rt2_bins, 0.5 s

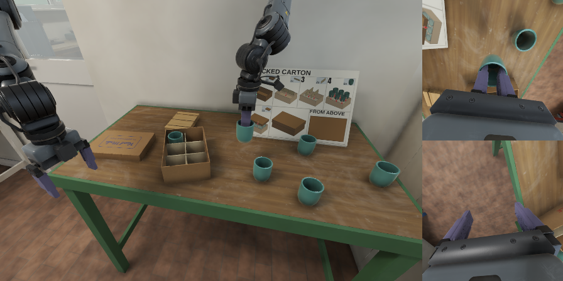R 228 -198 132, 0 0 -100, -73 69 0, 94. L 176 313 158, 0 0 -100, 86 -50 0, 23. Base. Camera 679 31 484, -78 25 -57, 32 95 -2

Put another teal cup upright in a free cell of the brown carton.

0 128 128 128 128 128 128 0 96 49 131 128 128 128 171 128 128 128
